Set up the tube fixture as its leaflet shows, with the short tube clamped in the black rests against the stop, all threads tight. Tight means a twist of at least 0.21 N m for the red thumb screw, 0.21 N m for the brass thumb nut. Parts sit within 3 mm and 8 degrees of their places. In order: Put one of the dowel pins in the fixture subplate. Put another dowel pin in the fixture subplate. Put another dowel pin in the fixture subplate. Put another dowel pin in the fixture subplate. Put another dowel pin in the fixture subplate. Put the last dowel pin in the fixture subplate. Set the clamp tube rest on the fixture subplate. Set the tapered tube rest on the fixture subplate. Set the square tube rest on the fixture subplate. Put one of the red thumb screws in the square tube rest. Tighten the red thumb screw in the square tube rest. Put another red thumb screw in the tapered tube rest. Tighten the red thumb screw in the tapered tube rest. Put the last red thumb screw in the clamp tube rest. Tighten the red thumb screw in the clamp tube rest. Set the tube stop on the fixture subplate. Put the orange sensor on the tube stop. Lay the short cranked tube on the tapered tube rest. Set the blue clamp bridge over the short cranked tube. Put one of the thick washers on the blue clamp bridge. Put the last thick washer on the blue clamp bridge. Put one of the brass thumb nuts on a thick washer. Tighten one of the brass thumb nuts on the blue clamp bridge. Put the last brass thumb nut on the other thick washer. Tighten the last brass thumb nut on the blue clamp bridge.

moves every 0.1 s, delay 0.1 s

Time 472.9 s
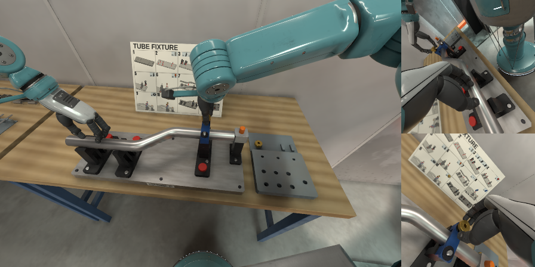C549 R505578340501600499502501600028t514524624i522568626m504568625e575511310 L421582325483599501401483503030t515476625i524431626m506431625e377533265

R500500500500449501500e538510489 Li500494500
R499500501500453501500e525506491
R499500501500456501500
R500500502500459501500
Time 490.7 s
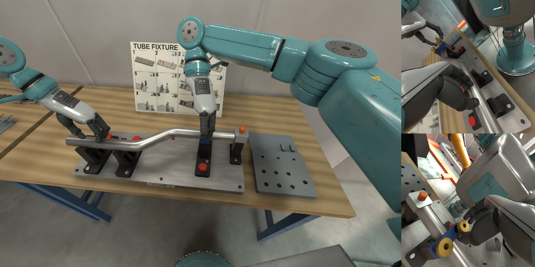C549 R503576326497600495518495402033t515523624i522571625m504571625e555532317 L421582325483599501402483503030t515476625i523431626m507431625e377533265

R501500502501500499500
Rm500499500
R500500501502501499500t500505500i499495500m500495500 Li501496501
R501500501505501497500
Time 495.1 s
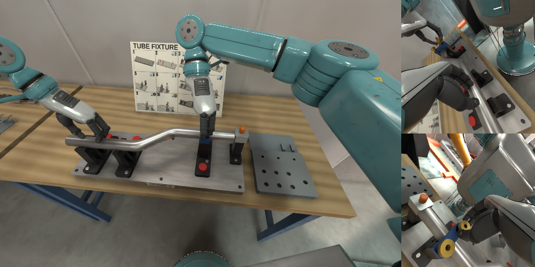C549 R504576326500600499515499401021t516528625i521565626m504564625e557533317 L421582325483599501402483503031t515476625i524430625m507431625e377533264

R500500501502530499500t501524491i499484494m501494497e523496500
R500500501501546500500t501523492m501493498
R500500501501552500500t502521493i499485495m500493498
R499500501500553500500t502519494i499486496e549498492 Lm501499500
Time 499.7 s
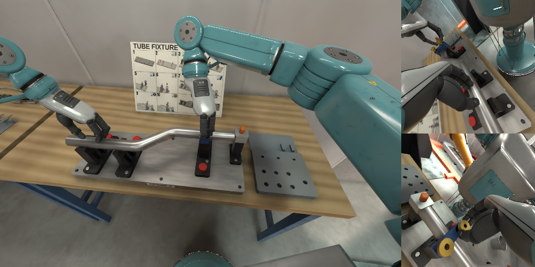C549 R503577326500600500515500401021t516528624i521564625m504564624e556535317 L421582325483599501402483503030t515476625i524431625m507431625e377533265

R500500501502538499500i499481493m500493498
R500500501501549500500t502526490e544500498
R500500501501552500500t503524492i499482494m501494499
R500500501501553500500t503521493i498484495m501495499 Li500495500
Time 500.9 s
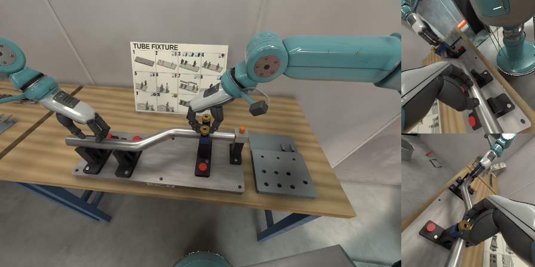C549 R503577326501600501405501530020t515529624i521565625m504563624e597526306 L421582325483599501402483503030t515476625i524430625m506431625e377533265

R500500501500547501500t502516495e486501507
R500500502501549501500t502513496i499490497
R500500502501536501500t501505499i499496499m500499500 Li500497502
Rt500499500i500501500m500501500 Lm501499501
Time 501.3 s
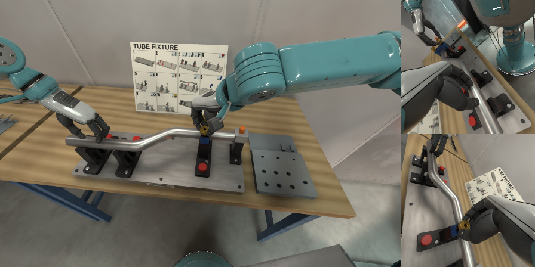C549 R503577326501600501444500583020t515529624i522564626m504563624e592524308 L421582325483599501402483503031t515476625i524430625m506431625e377533265

R500501501499487500500t500499500i500502500m500502500
R500501501499463499500t500499500i500502500m500503500 Lm501500500
R500501501499454499500t500498500i500502500m500503500e521503490
R499500501499454500500t500496500i500504500m500504500 Li500496500
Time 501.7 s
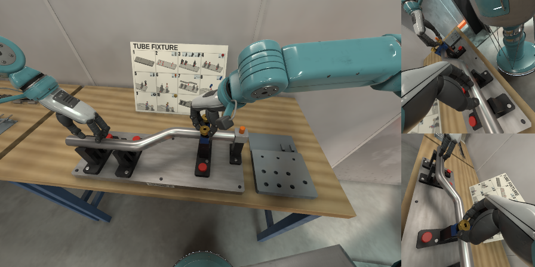C549 R504577326502600501424501565025t515527624i522567626m504566624e593526308 L421582325483599501402483503030t515476625i524431626m507431626e377533265

R499499501499455501500
R499499502499455501500e497522505 Lm499500500
R500500502500454500500i499501500m500501501e487529510
R500501501500451500500m500501501
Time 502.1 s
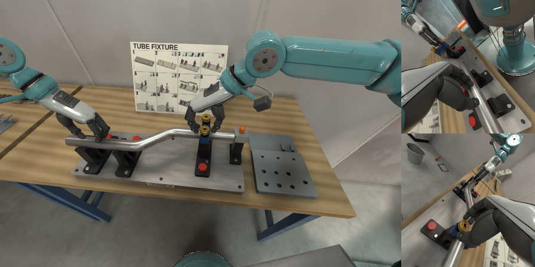C549 R503576327501600501400501503032t515523624i522571626m504569624e596530307 L421582325483599501402483503030t515476625i524431625m506431625e377533265

R499501500499448500500 Lm500499500
R499501501500446499500m500501500
R499500501500445499500t500502500i500496500m500498500
R499500501500445499500t500505500i500493500m500495500e449498512 Li500496501
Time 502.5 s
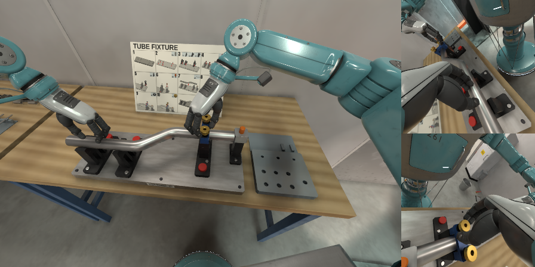C549 R504577327501600501426501432033t515523624i521571626m504570625e583539313 L421582325483599501402483503030t515476625i524431625m506431625e377533265

R499501501500445499500
R499501501501446498500t500504500i500496499m500495500e449485505
R499501501501449498500t500499500m500499500e457472500 Li500496500
R500500501501468499500t500511497i499490497m500497498e474475499
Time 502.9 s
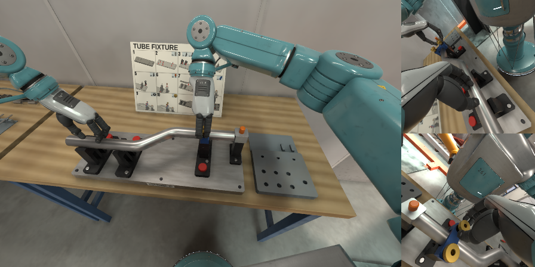C549 R503577326500600500498500400023t516527624i521566626m504564625e562537317 L421582325483599501402483503030t515476625i524431625m506431625e377533265

R500500501500491499500t502523493i499483495m500494497
R501500501500502499500t502527490i499480493m500493497e501494499
R500500501t501519494i500486496m500496499 Li500496501
Rt501517495
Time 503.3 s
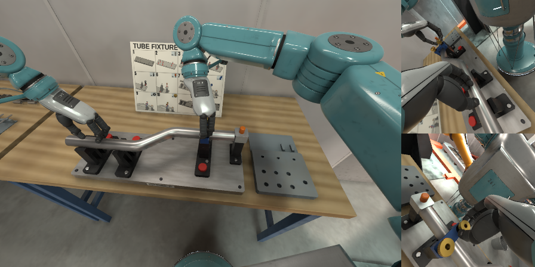C549 R503577326501600500514500401019t515529624i521564625m504563624e556530317 L421582325483599501402483503030t515476625i524430625m506431625e377533264

Rt501515495i499488496m501497499
R500500501501502500500t501512497i499490497m501498499
R500500501501519500500t501510497i499491497m500499499
R500500501501540500500e533500500 Lm501499501
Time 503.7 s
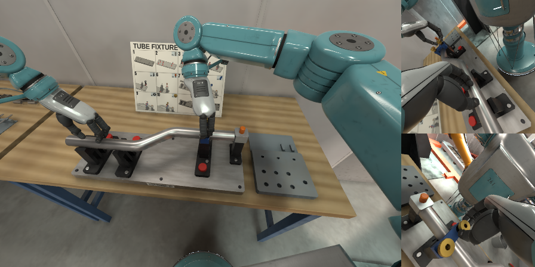C549 R503577326501600501509501400020t515528624i522564626m504563624e556530317 L421582325483599501402483503031t515476625i524430625m506431625e377533265

R500500501500550501500t502510497 Li500497502
R500500501500553501500t503513496i499489497m500497499e550497493
R500500502500553501500t504519495i499486496m501495499
R500500502501553501500t504522493i499484495e547490486
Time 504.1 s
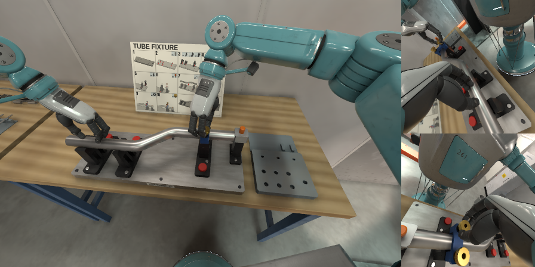C549 R503577326502600501440502420020t514529624i522564625m504563624e573529315 L421582325483599501402483503030t515476625i524431626m507431626e377533265

R500500501501553501500m500495498
R500500501501552501500t504519494i498485495 Li500496500m499499500
R500500501500548502500t504516495i498486496e526475482 Le500502500
R500500502500543502500t504515496i498488496m500497499
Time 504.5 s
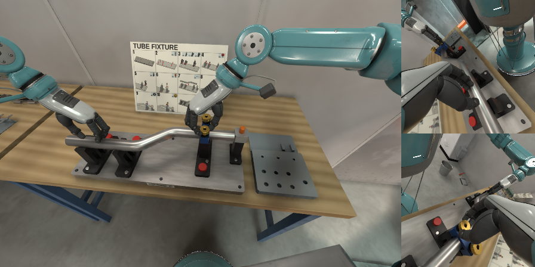C549 R503577326502600501401502484019t515529624i522564626m504563624e591524309 L421581325483599501402483503030t515476625i524431626m507431625e377533265

R500500502501540501500t503513496i499489496m501498499e505464485
R500500501501538500500t502512497i499489497m501498500
R500500500500537500500m500499500e495482495
R500500500500539501500t501513496i498488496m500498499e496504504
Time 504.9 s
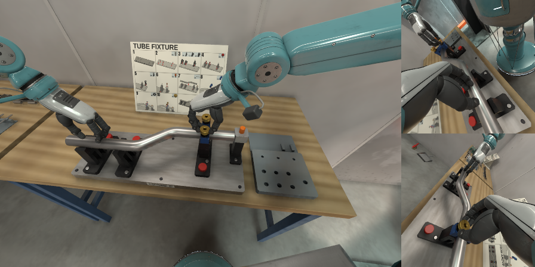C549 R504577326502600501409501541020t516529624i522565626m504563624e594510302 L421582325483599501402483503031t515476625i524430625m506430625e377534265

R500501501500543501500
R500500502501542501500t502508498i499493498m500498499
R500500502501528500500t500502500i501498500m500499500
R500500502500508500500t500499500i501501500m500501500 Lm501500500
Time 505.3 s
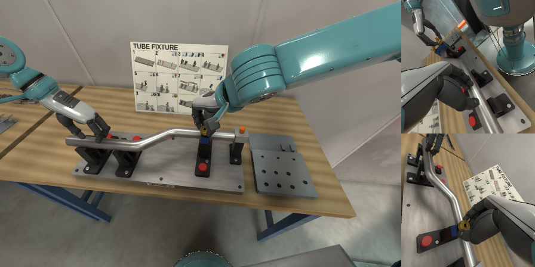C549 R504577326501600501447499585021t516528624i521565626m504563624e588509305 L421582325483599501402483503031t515476625i524430625m506430625e377534265

R500500501499482500500t500499500i500502500m500502500
R500501500499463499500t500499500i500502500m500503501e522508493
R500501501499458500500t500498500i500503500m500503501
R499500501499460500500t500497500i500505500m500505501
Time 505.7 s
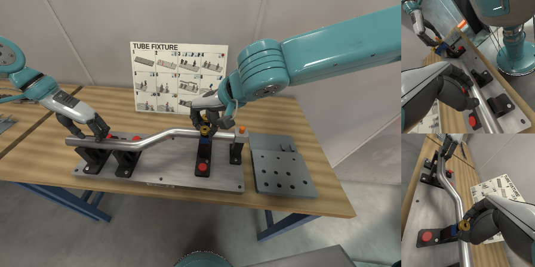C549 R503577326502600501419501558026t516526624i522568626m504566625e593511303 L421581325483599501402483503030t515476625i524431625m507431625e377534265

R499500501500462501500
R499500501500461501500t500498500i499502500m500503500e506534509
R500500502500459500500e497546514 Lm499500501
R500501501500456499500m500501500e487545516
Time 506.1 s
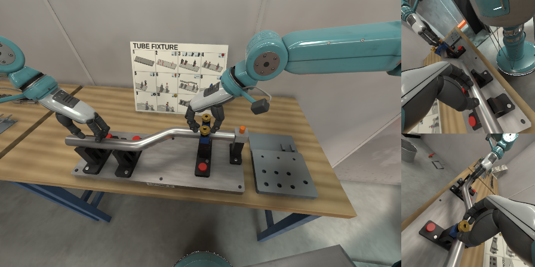C549 R503576327501600501400501504032t515523624i521572626m504570625e595524306 L421581324483599501402483503030t515476625i524431625m507431625e377534264

R500501500500451499500i500499500
R500502500499447499500 Lm500499500
R499501501499446499500e457508516
R499501501500445499500t500504500i500494500m500495500 Lm500498500
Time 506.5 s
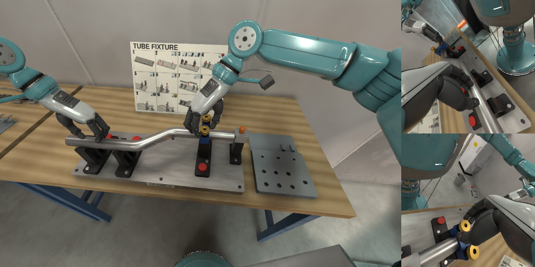C549 R504577326501600500425501434032t515523624i521571626m504571625e582534314 L421582325483599501402483503030t515476625i524431625m506431625e377534264

R499500501501445499500t500505500i500493500
R499500501500446499500m500495500e448497507
R499501501500446498500t500504500m500496500e451490502
R499500501501455498500t500508498i500492498m500497499
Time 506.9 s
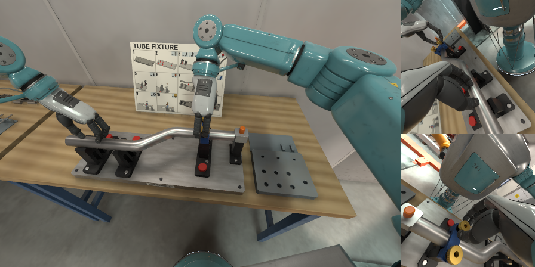C549 R503577326500600500496500400023t516527624i521566626m504565625e561534317 L421582325483599501402483503031t515476625i524431625m506430625e377534265

Rt501520494i499485495m500495498
R500500502502505499500t501526491i499482493m500493497
R500500501502530499500t501521493i499484495m500495498e524498500
R500500501501546500500t501517495i499486496
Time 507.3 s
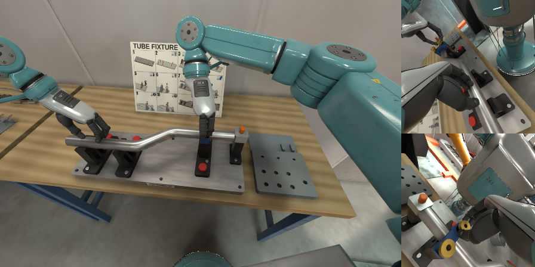C549 R503577326501600500504500400019t515529624i522564625m504563625e557534317 L421582325483599501402483503031t515476625i524431625m506430625e377534265

R500500501501551500500t501512497i499490497m501497499e546498496
R500500501501552500500
R500500502501553501500t502511497i499491497m501498499
R500500502501553501500t502511497e548493485 Lm501500501
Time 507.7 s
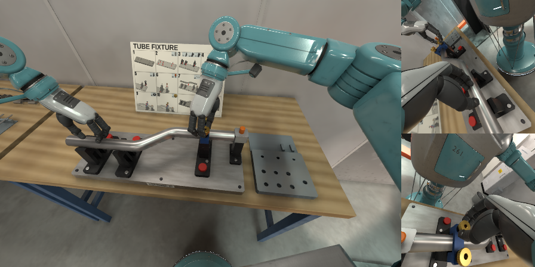C549 R503577326502600501434502425020t515528624i522564626m504563625e575533315 L421582325483599501402483503031t515476625i524431625m506430625e377534265

R500500502501553501500t502509498i499492498
R500500502500551501500e534482483
R500500502500548501500t502510498i499491498
R500500502501545501500 Lm500499500
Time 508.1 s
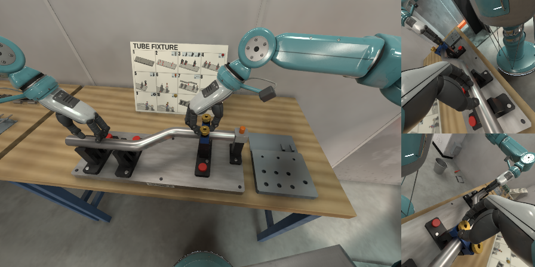C549 R503577326501600500400501492020t515528624i522564626m505563625e593528309 L421582325483599501402483503030t515476625i524431625m507431625e377534265

R501500502501543501500
R501500501501542500500t501509498i499492498m500498500
R500501501500544500500t501507498i499492498e492497504 Le500502500
R500501501500548500500t501506499i499493498m500498500
